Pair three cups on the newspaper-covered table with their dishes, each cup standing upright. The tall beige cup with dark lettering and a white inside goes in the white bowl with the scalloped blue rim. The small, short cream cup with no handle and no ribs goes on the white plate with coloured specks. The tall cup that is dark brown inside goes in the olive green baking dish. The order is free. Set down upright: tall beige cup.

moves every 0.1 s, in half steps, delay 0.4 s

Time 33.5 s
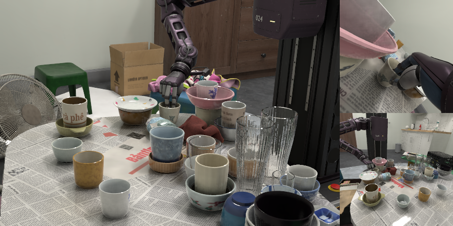C520 R507631627486593466462463415000t512531604i521541605m504545605r492535548l482535543e505560715

R496434459500508500500
R486432467500510500500e477466471
R466446490498510499500e490460494
R447468514497510501500
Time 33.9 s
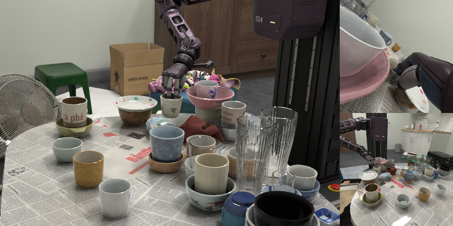C520 R508622621484593466460463416000t512531604i521541605m504545605r492535548l482535543e502557712

R429490533499512502500
R419504542500512500500
R425512543500510500500
R438516541500510500500
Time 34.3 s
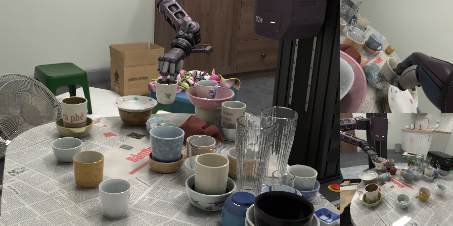C520 R502609617482593467454463420000t512531604i521541605m504545605r492535548l482535543e498550707

R458516529
R476514519499504502500
R490510510
hold
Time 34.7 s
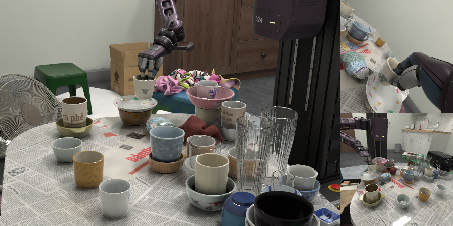C520 R486610625480593469447463424000t512531604i521541605m504545605r492535548l482535543e503546716

Rt503515494i497492496m500493496r500501499
hold
hold
R501506503501500498500
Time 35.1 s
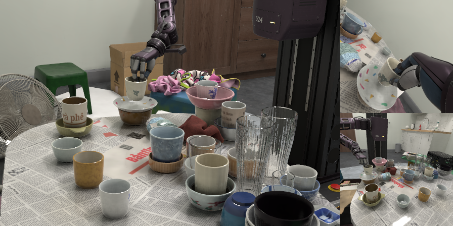C520 R481613628478593469445463425000t512531604i521541605m504545605r492535548l482535543e505547718

R501510503
R499510502501500498500
R502510501e493496492
R501510503499500497500
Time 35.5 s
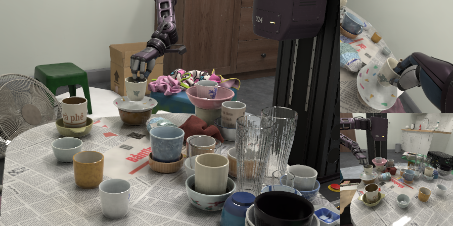C520 R482613628478593470445463425000t512531604i521541605m505545605r492535547l482535543e505547718

R499508502499500497500
R501510503501500498500
R503512504501500498500
R501512503501500498500
